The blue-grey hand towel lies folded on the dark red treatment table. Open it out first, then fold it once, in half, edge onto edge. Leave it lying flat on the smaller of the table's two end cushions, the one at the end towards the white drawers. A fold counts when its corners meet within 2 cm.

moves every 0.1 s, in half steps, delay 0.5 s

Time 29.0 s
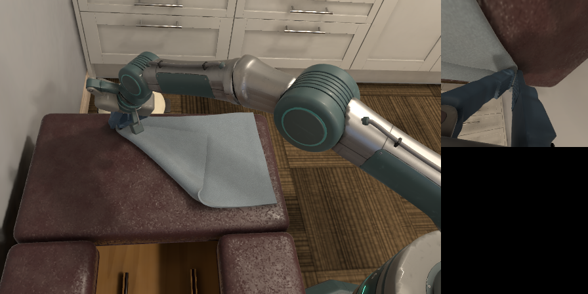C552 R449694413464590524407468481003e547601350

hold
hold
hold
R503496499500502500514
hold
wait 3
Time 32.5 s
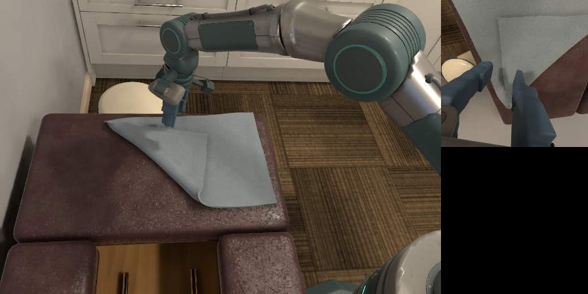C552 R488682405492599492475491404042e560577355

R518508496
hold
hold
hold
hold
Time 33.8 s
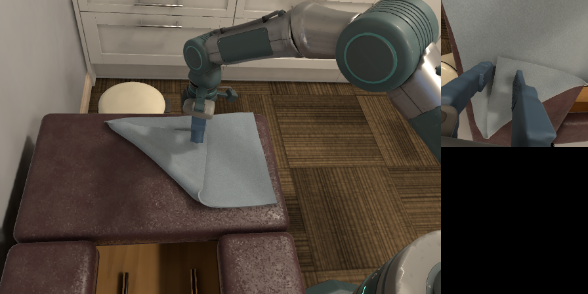C552 R503691401499599488491488401042e563574356

R505504504500498500500
R505504504
R503504503500498500500
R503504503500498500500
R503504503500498500500
R506504502500498500500
R504506501
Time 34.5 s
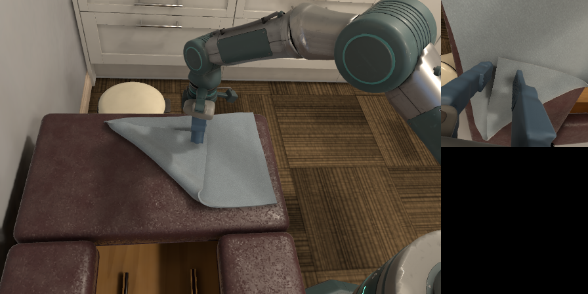C552 R504692402499599488492488401042e563575357

R502508501
R502510501
R503508499
R501508498
R501510498
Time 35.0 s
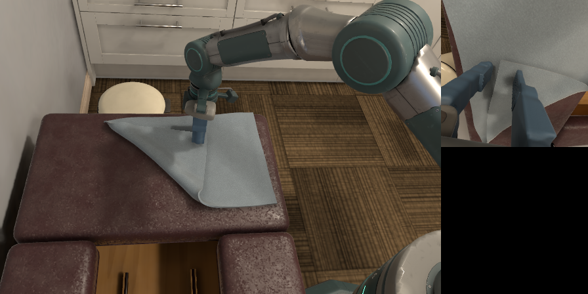C552 R504694403499599487494487401042e563576358

R501496498
hold
hold
R503500499
hold
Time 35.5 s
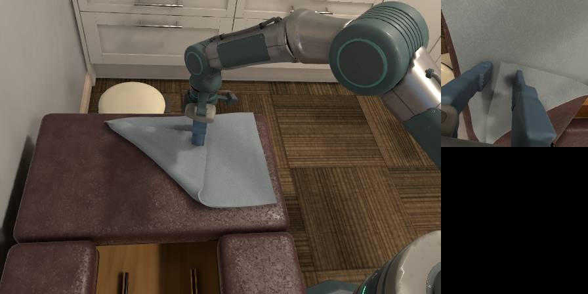C552 R504696403499599488494488401042e563578359

hold
R503498499500500500495
R503498499500500500490
R501498498497500501500
R501498498496500501485
R503500499494500500500
R503500499491500501495
R501498498489500501500
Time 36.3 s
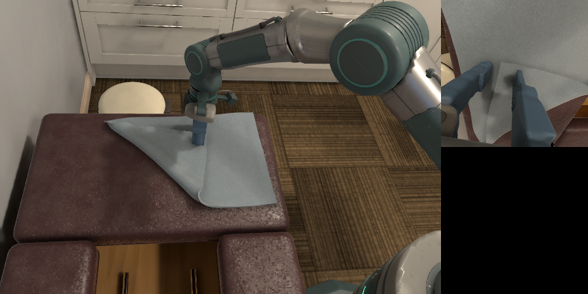C552 R504696403499599487494487401042e563578358

R501500496487500500494
R501500496483500501500
R503500499480500502495
R503500499478500501500
R501500496478500501490
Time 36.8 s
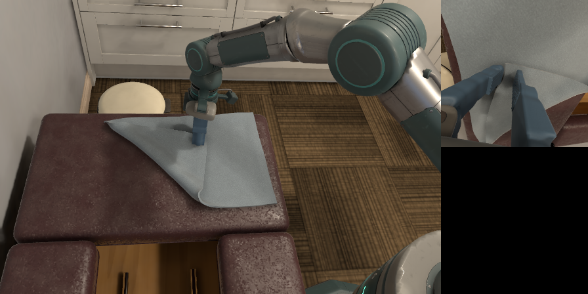C552 R504696404498598482494482402021e563580361

R501500498485500501500
hold
hold
hold
hold
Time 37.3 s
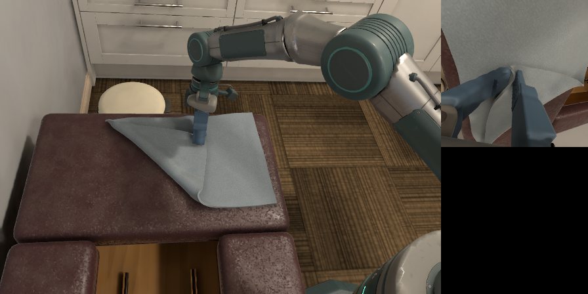C552 R504696403498593464494464407003e564590366

R499492496
R498484495504502499500
R491472489511506499500
R487462483521510501500
R480454478534518501500
R474452472542524500500
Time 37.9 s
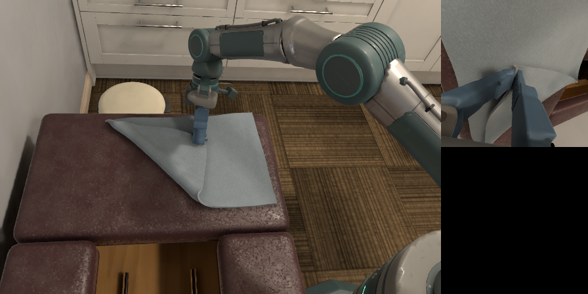C552 R504695403497592461494461408002e564591367

R468456464542530500500
R463462460536536500500
R456466455523540501500
R452470450512542502500
R449474445501546503500
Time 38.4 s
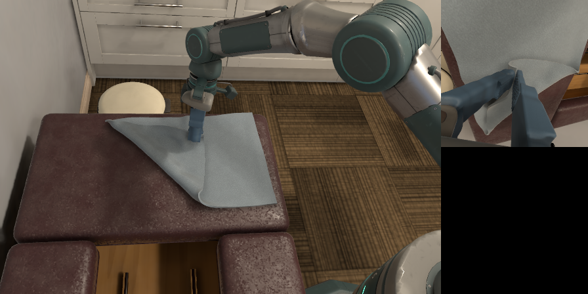C552 R500686399494598483482483403002e564572356

R447480444497548503500
R447488444495548502500
R445496443494546504500
R445504443494546504500
R448510442495546502500
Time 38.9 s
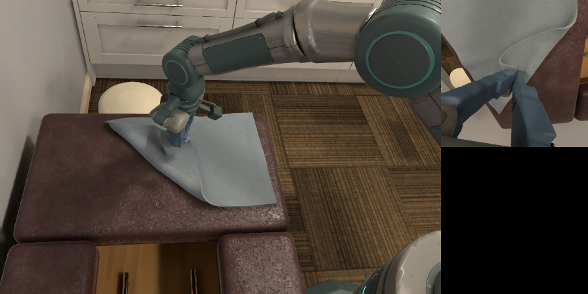C552 R486678385493600505443500418002e560562341

R448516442495546502500
R447518444496544505500
R448524447496538505500
R450528447495534502500
R457532454495528502500
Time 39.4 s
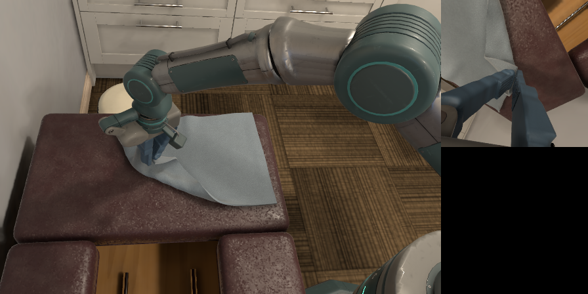C552 R473679371493600504416497445002e552567333

R464536462497522501500
R474536472499516502500
R484532480499510502500
R491522489499506502500
R496512494
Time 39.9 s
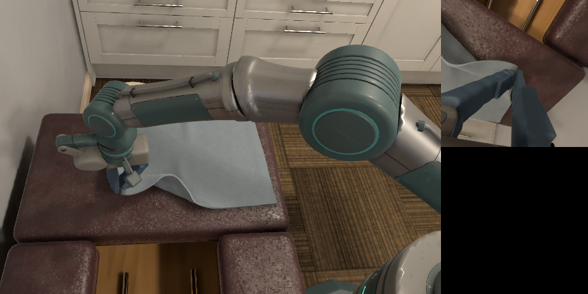C552 R458687356493600502402494479002e543578327

R501506498
hold
hold
hold
R502496501
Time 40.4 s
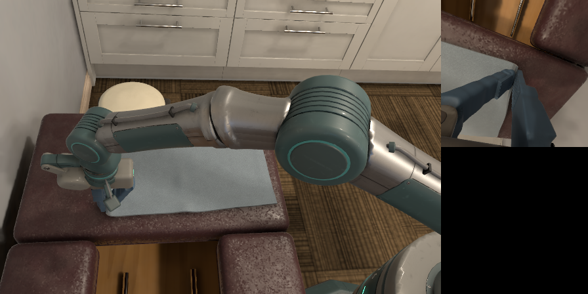C552 R454694352493600503401494486002e539586325

R502496501499500502514
hold
hold
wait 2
R496498499502500507500
R491498497504500514500
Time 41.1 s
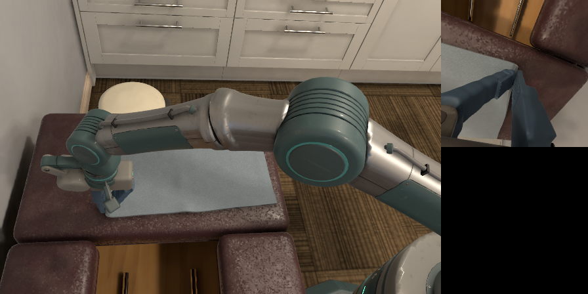C552 R454695352492600502401493485016e540586325

R482494496506502521500
R474488495506502525507
R474474495506500519500
R481460500503500510515
R499450510499500504500
R524450523496500499505
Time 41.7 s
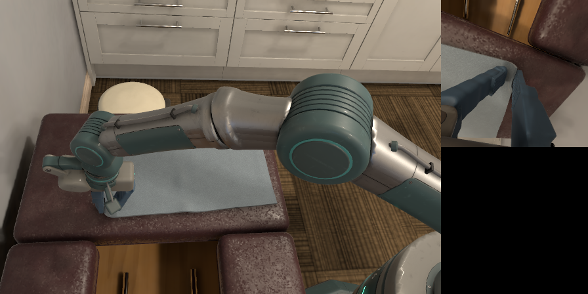C552 R452695352486599504402487485016e541582324

R550456540494500494500
R570468554492500491504
R584476563491502489500
R591478567491500489500
R591482569493500489500
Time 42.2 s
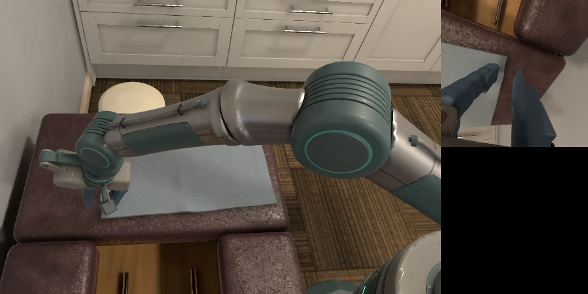C552 R448687353475597507404476486035e544575324

R591488569494500492503
R588496570
R589502575499500497500
R587504574
R587506574501498498500
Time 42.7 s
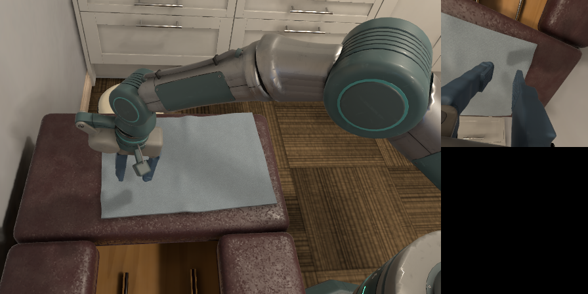C552 R468679368483599500402483487040e554565334

R587506574
R587506574501498498503
R587506572
R587506572
R586506571
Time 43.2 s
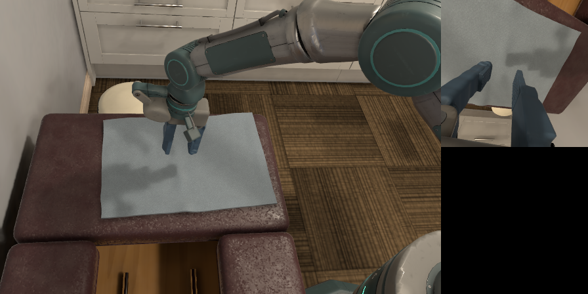C552 R491680387485599498402485488043e565560345

R582510568
R574516563
R565522556
R552528545501498498500
R542530533
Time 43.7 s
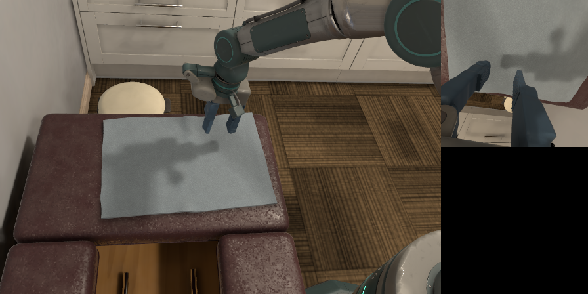C552 R514682407486599497402485486046e576559356

R528524522
R518512515
R507504504
R503500499
R501498498
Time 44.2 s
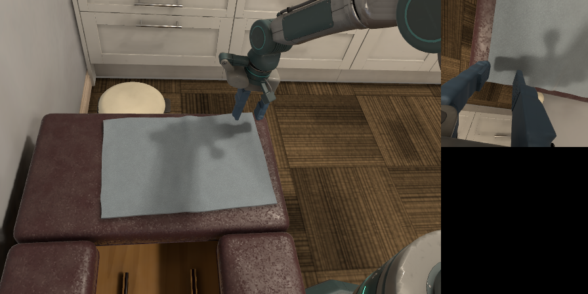C552 R532688423486599497402486485046e583563365

hold
hold
R501500498
R500504500
R500506500502500501500
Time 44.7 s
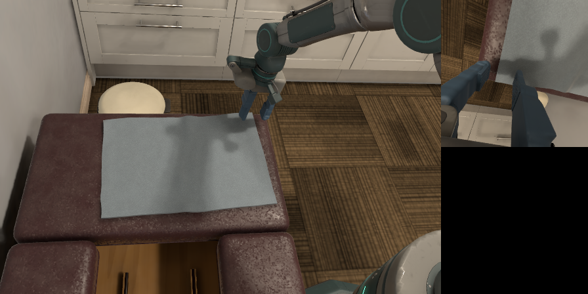C552 R535691426486599497402486485046e584565367

R500504500
R500504500
R500504500
R500504500
R500504500
R501506498
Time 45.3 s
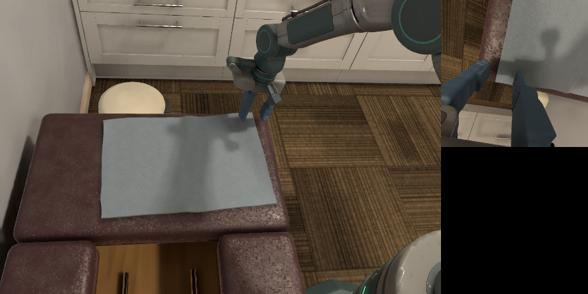C552 R535693426486599498402486485046e584566367

R501508498
R501510498
R501510498
R501508498
R501496498
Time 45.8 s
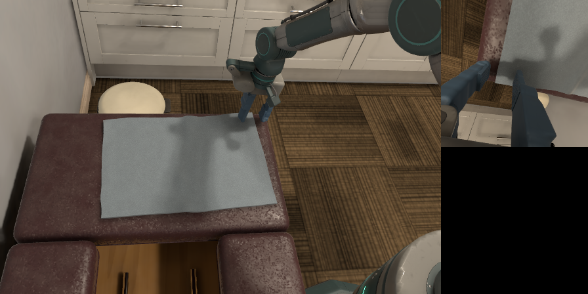C552 R535695426486599498402486485046e583567368

hold
hold
hold
R501498498
hold
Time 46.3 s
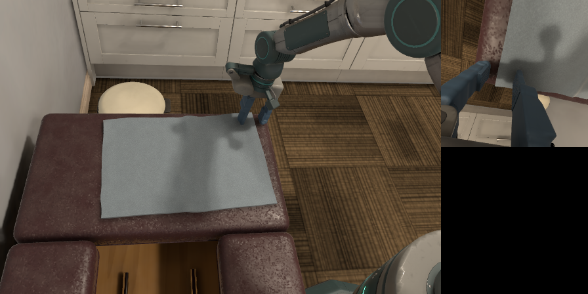C552 R535697426486599498402486485046e583568369

R501498498500500500494
hold
R501498498502500501489
R501498498501500503500
R501498498499500504494
R501498498498500506500
R501498498500500506494
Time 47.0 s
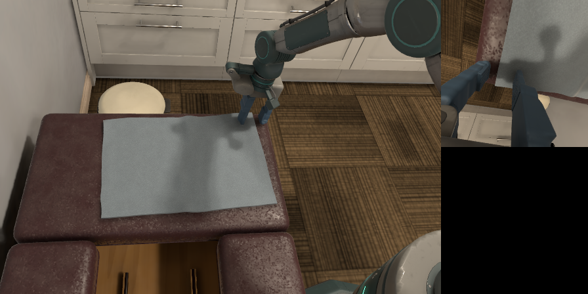C552 R535697426486599498402486485040e583568369

R501498498499500508500
R501498498498500512494
R501498498497500516500
R501498496497500520494
R501500496496500524500
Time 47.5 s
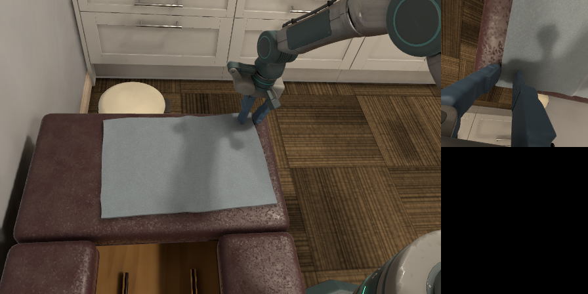C552 R535697426482598498403482485022e584568369

R501500496497500528490
R500498500497500522500
R501498498499500510500
hold
R499498497
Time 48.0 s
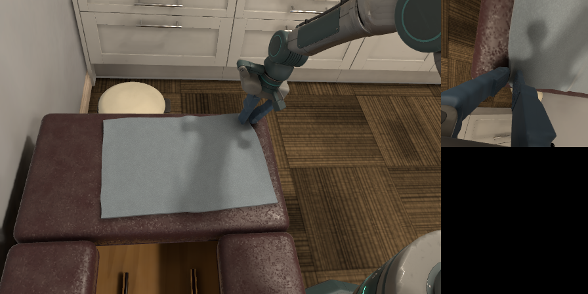C552 R535697426467594495407466486010e589567372

hold
hold
R499498497501500496510
R499496497501500490517
R499494497502500482500
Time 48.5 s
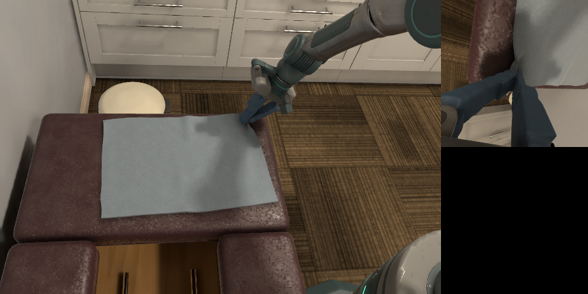C552 R535697426457590494411457487000e592567373

R499490497505500474535
R495484496505498472500
R494482498505500474519
R498486499502500482500
R499488497501500490500
R499492497
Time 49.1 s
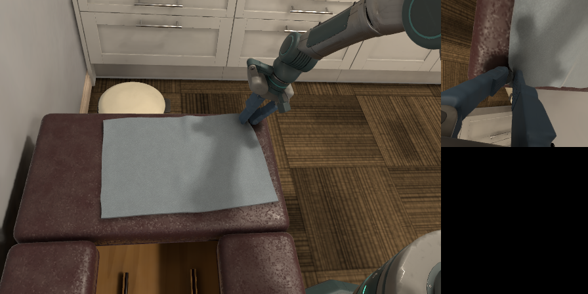C552 R535696426469595495406468486029e588566371

hold
hold
hold
hold
R499498497
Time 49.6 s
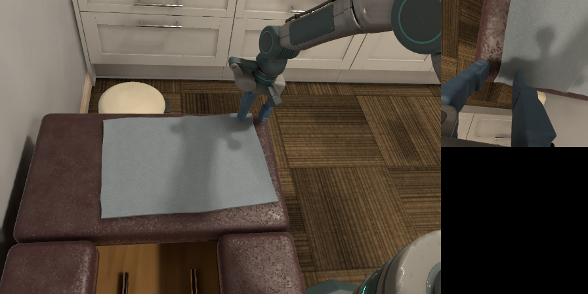C552 R534693426483598497403482485048e584566368

R497500497
R497502497
R497500497503498499500
R496500499
R496500499
R497502497
R499502497
R499506497
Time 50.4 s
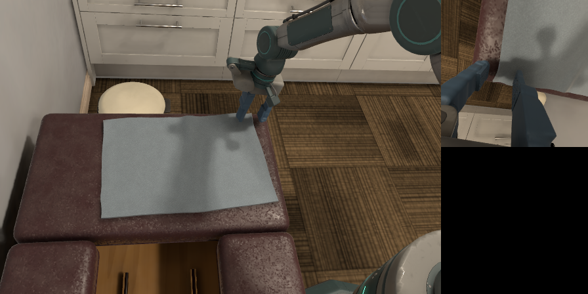C552 R533694426483598497403482485048e584566368

R501508498
R501510498
R501508498
R501498498
hold
